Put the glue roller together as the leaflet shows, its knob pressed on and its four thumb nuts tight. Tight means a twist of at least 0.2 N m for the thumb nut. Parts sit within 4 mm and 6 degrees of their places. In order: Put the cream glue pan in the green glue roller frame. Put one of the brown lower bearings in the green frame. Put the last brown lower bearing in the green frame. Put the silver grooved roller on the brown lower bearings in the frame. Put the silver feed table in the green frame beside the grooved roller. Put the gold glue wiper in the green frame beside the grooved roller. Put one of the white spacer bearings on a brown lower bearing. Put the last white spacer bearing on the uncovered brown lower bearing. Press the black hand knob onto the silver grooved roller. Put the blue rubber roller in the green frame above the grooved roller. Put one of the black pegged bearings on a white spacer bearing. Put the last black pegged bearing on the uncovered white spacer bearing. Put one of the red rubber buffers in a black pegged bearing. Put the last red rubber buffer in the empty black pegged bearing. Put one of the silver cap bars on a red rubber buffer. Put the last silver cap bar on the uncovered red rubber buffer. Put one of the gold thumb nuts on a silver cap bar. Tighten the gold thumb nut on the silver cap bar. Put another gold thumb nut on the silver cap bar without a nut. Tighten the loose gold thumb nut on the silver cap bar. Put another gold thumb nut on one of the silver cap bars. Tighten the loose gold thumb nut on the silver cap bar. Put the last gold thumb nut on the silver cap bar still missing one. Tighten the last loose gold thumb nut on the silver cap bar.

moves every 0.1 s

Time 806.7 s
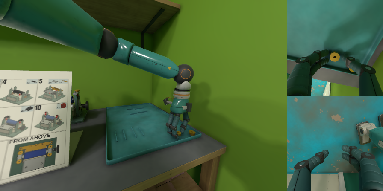C511 R521672135500600500458500591033t500474646i512524647m488524647e539540129 L531553341500600500582500557029t500524646i512478646m488477646e461469341 E546511

Lt500483494i500512496m500512496
Lt500474487i500521492m500521492
Lt500474486i500523490m500522491
Lt500476488i500524491m500518493
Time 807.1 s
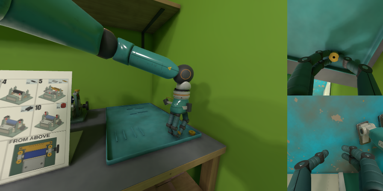C511 R521671135500600500458500591033t500474646i512524647m488524647e539540129 L531553341500600500582500557014t500515643i512482645m488485644e461469341 E546511

hold
hold
L500495500i500523490
L500486500500498500500
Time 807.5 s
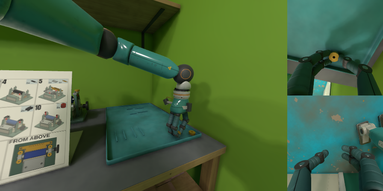C511 R521671134500600500458500591033t500474646i512524647m488524647e539540129 L531552341500600500582500557014t500515643i512482646m488485645e461469341 E546511

L500476500500497500500
L499469500500497500500
L492467503500495500500
L481469507500492500500
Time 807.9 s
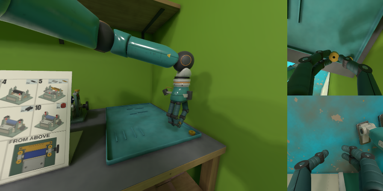C511 R521671135500600500458500591033t500474646i512524647m488524647e539540129 L530540342500600500578500562014t500515643i512482646m488485645e457462341 E546511

L471474510500483500500
L463479510500472500500
L456482512500465501500
L447481515499464501500
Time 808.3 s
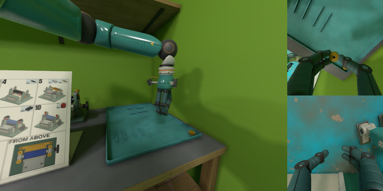C511 R521671135500600500458500591033t500474646i512524647m488524647e539540129 L514530346500600501550499586014t500515643i512482646m488485645e441456341 E546511

L443479516499464500500e446481489
L443478517500465500500
L445478516500465500500
L446480516500465501500
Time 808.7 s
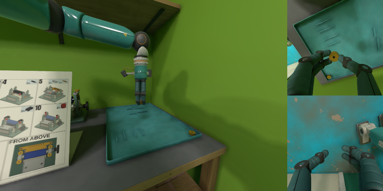C511 R521672135500600500458500591033t500474646i512524647m488524647e539541129 L489521353501600501498499600014t500515643i512482646m488486645e418449334 E546511

L446481516499465501500
L445481517499464500500
L444482517500462500500
L442483516500460501500
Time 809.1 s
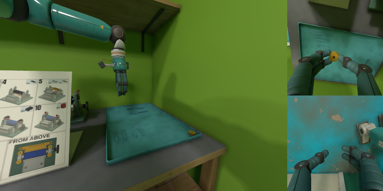C511 R521672135500600500458500591033t500474646i512524647m488524647e539541129 L465513360501600500446500584014t500515643i512482646m488486645e400446324 E546511

L441484515500460501500
L440485513500461500500
L440488511500463500500t500477489i500524489e474499473
L438491509500466501500
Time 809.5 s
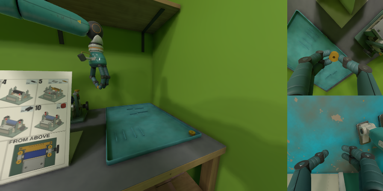C511 R522672135500600500458500591033t500474646i512524647m488524647e539541129 L439506366500600500408500539014t500515643i512482646m488486645e387444311 E546511

L437494508500468501500
L437496506500469501500
L437496503500469500500
L437496501500468500500e488499478
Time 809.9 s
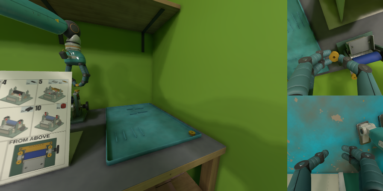C511 R521672134500600500458500591033t500474646i512524647m488524647e538541129 L411504368500600500400500492014t500515644i512482646m488486645e380443300 E546511

L436499500500467501500e490501482
L435503501500467501500e493500487
L435504501500466500500e496499491
L437503500500465500500e498500496
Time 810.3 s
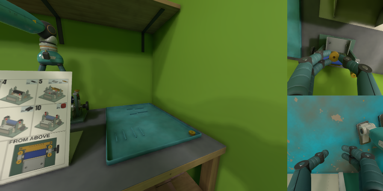C511 R521672135500600500458500591033t500474646i512524647m488524647e539540129 L383505368501600500417500444014t500515644i512482646m488486645e377442294 E546511

L444502500500466501500
L454502501500469501500
L467504502500477501500
L478508501500489501500
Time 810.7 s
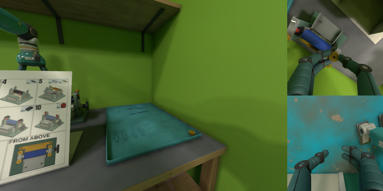C511 R522671135500600500458500591033t500474646i512524647m488524647e539540129 L362506368501600499450500413014t500515644i512482646m488486645e378443295 E546511

L489509501
hold
hold
L500500499
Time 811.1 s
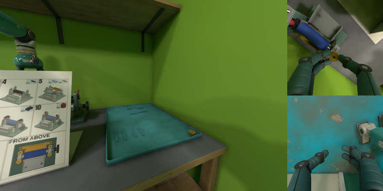C511 R521671135500600500458500591033t500474646i512524647m488524647e539540129 L359508368500600499452499412014t500515644i512482646m488486645e378443297 E546511

hold
L500502498501500499500
L502506495502500496500
L503508494502500494500
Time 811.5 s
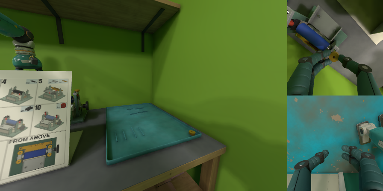C511 R521671135500600500458500591033t500474646i512524647m488524647e539540129 L360509367502600501452502412014t500515644i512482646m488486645e377443295 E546511

L502507497e495507495
L501505499500500498500e497505498
hold
L501501500
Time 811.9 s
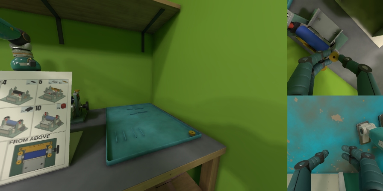C511 R522672135500600500458500591033t500474646i512524647m488524647e538541129 L360512366507600502452505412014t500515644i512482646m488486645e375446293 E546511

L502501499
L501501499
L499501499
L498501499
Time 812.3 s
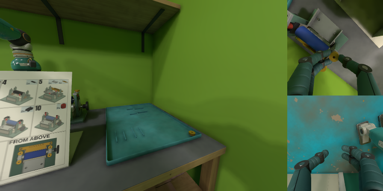C511 R521672134500600500458500591033t500474646i512524647m488524647e538541130 L361513366506600502452505412014t500515644i512482646m488486645e375446293 E546511

L498500500
L498500501
L500500502
L502500502
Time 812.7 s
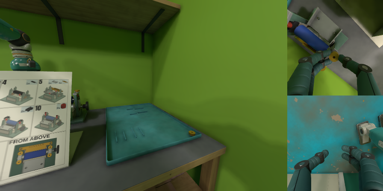C511 R521672135500600500458500591033t500474646i512524647m488524647e538541129 L360513366506600502452505412014t500515644i512482646m488486645e375446294 E546511

hold
L501500500
L500501499
L500502498
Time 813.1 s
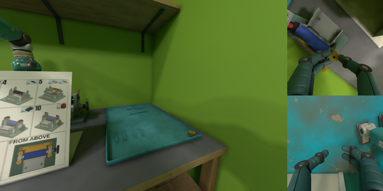C511 R521672134500600500458500591033t500474646i512524647m488524647e538541129 L361513367506600502452505412014t500515644i512482646m488486645e375446294 E546511

hold
L499501499500500500500
hold
Lt500478489i500525488
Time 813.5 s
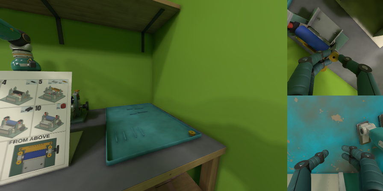C511 R521672134500600500458500591033t500474646i512524647m488524647e538541129 L360513366507600502452505412014t500515644i512482646m488486645e375446293 E546511

hold
L499499501
hold
L499499499
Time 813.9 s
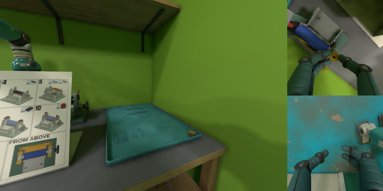C511 R521672134500600500458500591033t500474646i512524647m488524647e538541129 L360513367506600502452505412014t500515644i512483645m488486645e376446294 E546511

hold
L501499498
hold
L501500500
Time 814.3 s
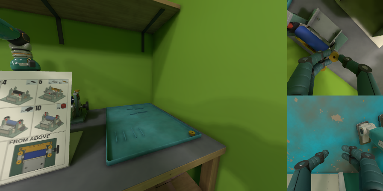C511 R521672135500600500458500591033t500474646i512524647m488524647e538541129 L360512366506600502452505412014t500515644i512483645m488486645e375445293 E546511

L501500501
L501500502
L500501502
L499502500
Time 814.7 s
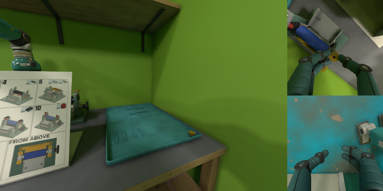C511 R521672134500600500458500591033t500474646i512524647m488524647e538541129 L361513367506600502452505412014t500515644i512483645m488486645e376445294 E546511

L499502499
hold
hold
L499499500
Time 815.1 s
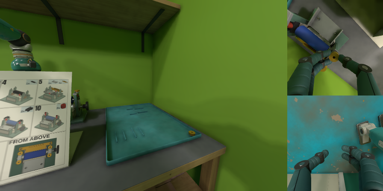C511 R521672134500600500458500591033t500474646i512524647m488524647e538541129 L360513366507600502452505412014t500515644i512483645m488486644e375446293 E546511

L500498501
L500498501
L499498500
L499499499
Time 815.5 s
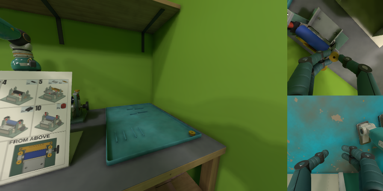C511 R521672135500600500458500591033t500474646i512524647m488524647e538541129 L360512367506600502452505412014t500515644i512483645m488486645e376445294 E546511

L500500498
L501500499
L501500500
hold
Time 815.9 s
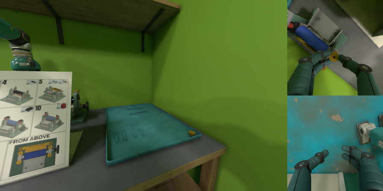C511 R521672135500600500458500591033t500474646i512524647m488524647e538541130 L360512366507600502452505412014t500515644i512483645m488486645e375445293 E546511

L501501501
L500502500
L499503500
hold
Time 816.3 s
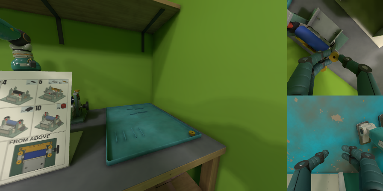C511 R521672135500600500458500591033t500474646i512524647m488524647e538541130 L360513366507600502452505412014t500515644i512483645m488486644e375445293 E546511

hold
L500500501
L500499502
L500499502
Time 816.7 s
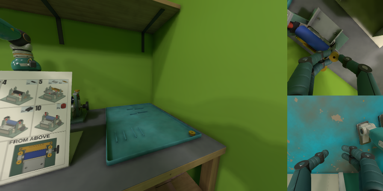C511 R521672134500600500458500591033t500474646i512524647m488524647e538541129 L360513367507600502452505412014t500515644i512483645m488486645e376445294 E546511

L499499500
L499499499
hold
L501500499
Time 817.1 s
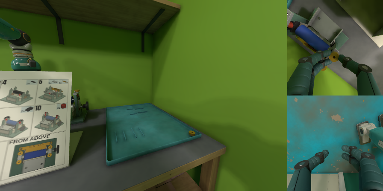C511 R521672135500600500458500591033t500474646i512524647m488524647e538541130 L360512367507600502452505412014t500515644i512483645m488486645e376445294 E546511

L502500499
L501499501
L500500501
L500502500
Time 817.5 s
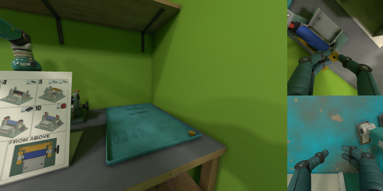C511 R521672135500600500458500591033t500474646i512524647m488524647e538541130 L361512367506600502452505412014t500515644i512483645m488486645e376445294 E546511

L499503500
L499502500
hold
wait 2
L500501500
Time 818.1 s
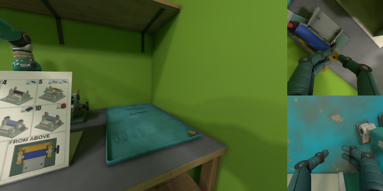C511 R521672134500600500458500591033t500474646i512524647m488524647e538541129 L360513367507600502452505412014t500515644i512483645m488486645e376445294 E546511

L499503500
L499504500
L499503500500502500500
L499502500500515500500e500506502
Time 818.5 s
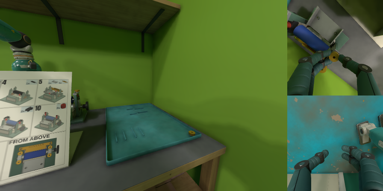C511 R521672134500600500458500591033t500474646i512524647m488524647e538541129 L360514367507600502451505413014t500515644i512483645m488486644e376446294 E546511

L499501501500529500500
L498500501500543500500
L499500501500553500500e502506507
L499500502500557501500
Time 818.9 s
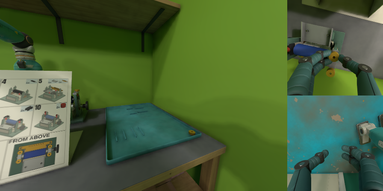C511 R521671135500600500458500591033t500474646i512524647m488524647e539540129 L360514367507600498410505456014t500515644i512483645m488486644e376448297 E546511

L499500502500558501500
L499500501500558500500e501504505
L500500501500558500500
L500500501500558500500
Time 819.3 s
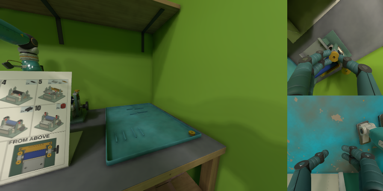C511 R522672135500600500458500591033t500474646i512524647m488524647e538541129 L361515368503600494409505540014t500515644i512483645m488486645e377450299 E546511

L501500501500558501500e500502499
L501500500500558501500
L501500500500558500500e496504494
L500500499500558500500
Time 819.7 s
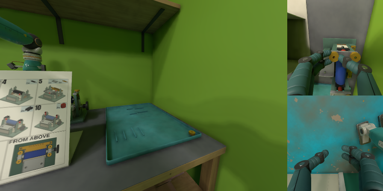C511 R521672135500600500458500591033t500474646i512524647m488524647e539541129 L361515368497600494472505596014t500515644i512483645m488486645e376450298 E546511

L500500499500558500500e495504491
L500500499500558500500
L500500499500557500500e495503490
L499500498500557500500
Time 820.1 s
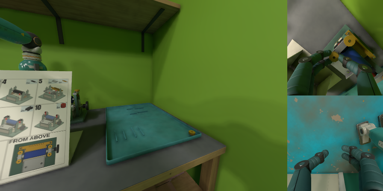C511 R521671135500600500458500591033t500474646i512524647m488524647e539540129 L362514368494600499555505583014t500515644i512483645m488486645e374451294 E546511

L499500498500558500500e494506489
L499500498501558500500
L498500499501558500500e495507490
L498500499500558501500
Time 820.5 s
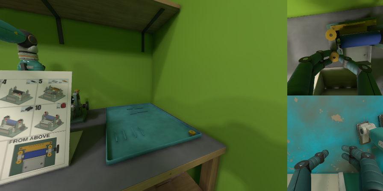C511 R521671135500600500458500591033t500474646i512524647m488524647e539540129 L362514367495600505599504512014t500516644i512484645m488487644e372454290 E546511

L498500499500558501500e497507495
L498500499500559500500
L497500499500557500500e498507498
L498500500500550500500
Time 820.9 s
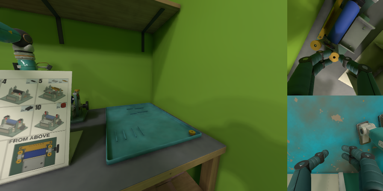C511 R522671135500600500458500591033t500474646i512524647m488524647e539540129 L361514366500600507573505432013t500515644i512483645m488487644e371456288 E546511

L498500500500541500500
L499500500500525500500
hold
hold
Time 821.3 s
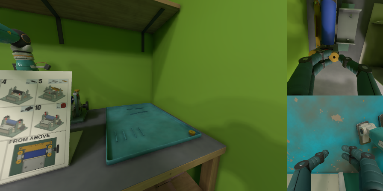C511 R521671135500600500458500591033t500474646i512524647m488524647e539540129 L361515366503600506541505409013t500515644i512483645m488487644e371457289 E546511

hold
Lt500488495i500512495m500508497
Lt500500499i500501500m500501500
Lt500501500i500499500m500499500
Lt500502500i500498500m500497500
Lt500503500i500497500m500496500
Lt500505500i500495500m500494500
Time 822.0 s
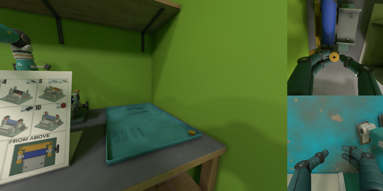C511 R521671135500600500458500591033t500474646i512524647m488524647e539540129 L361514366503600506542505409020t500519644i512480646m488483645e371457289 E546511

Lt500506501i500495500m500493501
Li500497500
L500500500500493500500t500503501m500496501
L501500501499479499500i500500501m500498501e500501501
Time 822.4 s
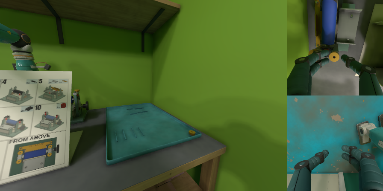C511 R521671135500600500458500591033t500474646i512524647m488524647e539540129 L361515366502600506545505411031t500524645i512476646m488477646e371457289 E546511

L501499501498464498500
L501499501498452498500e502497503
L501500501498446498500
L502499502498444498500e502497505
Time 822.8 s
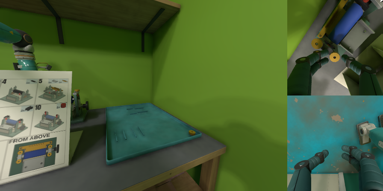C511 R521671134500600500458500591033t500474646i512524647m488524647e539540129 L361514367502600505591501458032t500525645i512476647m488476646e372455290 E546511

L501499502498443498500
L500500501498443499500
L499500501497444499500e504495505
L499500501498444499500
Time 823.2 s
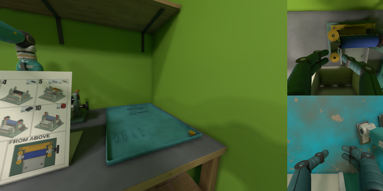C511 R521672135500600500458500591033t500474646i512524647m488524647e539541129 L361514367501600502592499540032t500525645i512476647m488476646e373453292 E546511

L499500501499443500500e502497504
L499500501499443500500
L500500501499443500500
L500500500499443500500e502496502
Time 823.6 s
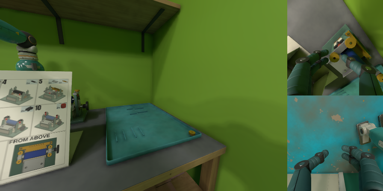C511 R521672135500600500458500591033t500474646i512524647m488524647e539541129 L361514368500600501530499595032t500525645i512476647m488476646e374451294 E546511

L499499500500443500500
L499500500500444499500e501497501
L499500500500443500500
L500500500500443500500e501496500
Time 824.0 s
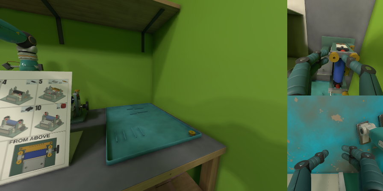C511 R522672135500600500458500591033t500474646i512524647m488524647e539541129 L361514368500600500447500585032t500525645i512476647m488476646e375449294 E546511

L500500499500444500500
L499500499500444500500e501496499
L500500499500443500500
L500500500500443500500
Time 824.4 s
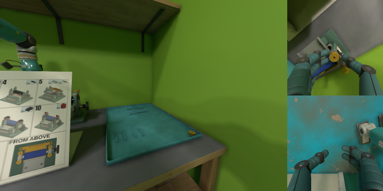C511 R521672135500600500458500591033t500474646i512524647m488524647e539541129 L361514367500600500401500517032t500525645i512476647m488476646e375447294 E546511

L500500499500443500500e502496500
L500500499501444500500
L501500499501444499500
L500500499500443499500e501495500
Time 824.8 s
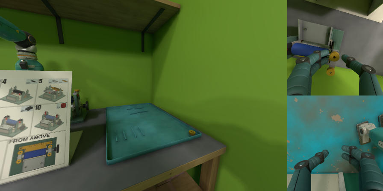C511 R521671135500600500458500591033t500474646i512524647m488524647e539540129 L361514367500600501422500437032t500525645i512476647m488476646e376444294 E546511

L500500499500447500500
L500500499500454500500
L501500499500467500500
L501499500500485500500
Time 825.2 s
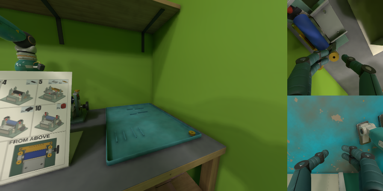C511 R521672135500600500458500591033t500474646i512524647m488524647e538541130 L361514367500600500479500402032t500525645i512476647m488476646e377442295 E546511

hold
hold
hold
L500501500t500492500i500509500m500508500
Lt500497500i500503500m500502500
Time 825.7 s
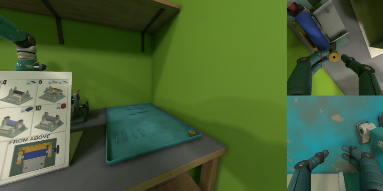C511 R521672135500600500458500591033t500474646i512524647m488524647e538541129 L361515367500600500481500402025t500521645i512479647m488479647e377442295 E546511

L500501500t500488496i500510497m500509497
L500500500500502500500t500495500i500506499m500505500
L499500500500514500500t500497501i500501500m500503501e498505499
L499500500500529500500t500498499i500504499m500501500
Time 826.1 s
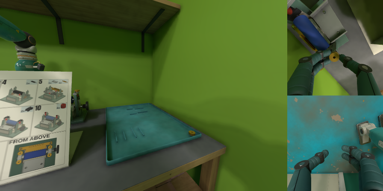C511 R521672134500600500458500591033t500474646i512524647m488524647e538541129 L361514367500600500467500406019t500518646i512481647m488483647e377443295 E546511

L499500500500543500500t500486493i500513495m500509496
L498500500500552500500t500476487i500521491m500518492e497507500
L499500501500556500500t500475486i500522490m500519491
L499499501500557500500t500474486i500523490m500520491e498507500
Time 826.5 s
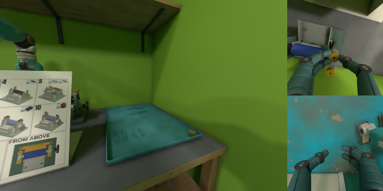C511 R521672135500600500458500591033t500474646i512524647m488524647e539540129 L361515367500600501410500456014t500515643i512484646m488485645e376445294 E546511

L499499501500558501500t500475487
L500499501500557501500i500522491e498506500
L500499501500557501500
L500500500500557500500e498506500
